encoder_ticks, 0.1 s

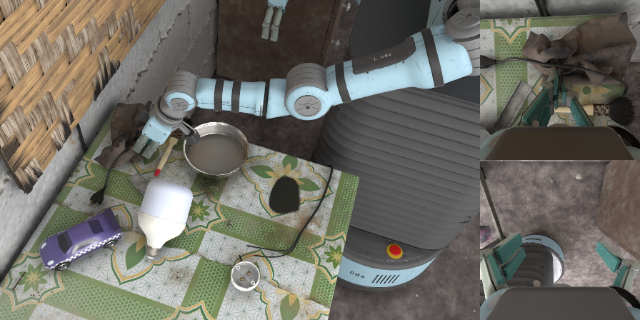R joints 31 0 74 0 -106 0, 454 -212 -11, 0 0 -100, 0 -100 0, 120. L joints 53 15 33 11 -63 -13, 608 355 24, 41 6 -91, 1 -100 -6, 4. Torso joints 169. Camera 244 949 949, 13 -56 -82, -95 -32 7
2406,2048,2890,2048,847,2048,120,2655,2216,2428,2168,1326,1899,4,169

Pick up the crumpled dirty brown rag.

2408,2048,2887,2048,849,2048,120,2658,2215,2413,2172,1335,1897,6,169
